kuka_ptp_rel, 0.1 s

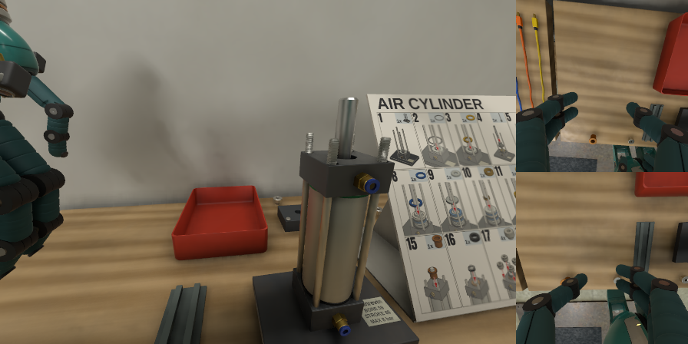R joints 118 9 -88 79 -69 76 -1, 343 170 150, 1 0 -100, 2 -100 0, 39, tips 0 -29 146, 12 27 147, -12 27 147. L joints 96 66 -78 87 -78 90 -47, 509 263 194, 1 0 -100, 2 -100 0, 68, tips 0 43 145, 12 -42 146, -12 -42 146. Torso joints 488. Base. Head -9 17. Camera 200 -14 241, 94 -14 -30, -15 -99 0

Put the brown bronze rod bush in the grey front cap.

R: PTP_REL {A1 0.04, A2 -3.51, A3 -0.10, A4 -2.59, A5 -0.27, A6 -0.43, A7 0.85}
R: GRIP(39.8)
L: PTP_REL {A1 0.00, A2 0.04, A3 0.01, A4 0.06, A5 0.00, A6 -0.01, A7 0.02}
L: GRIP(68.2)
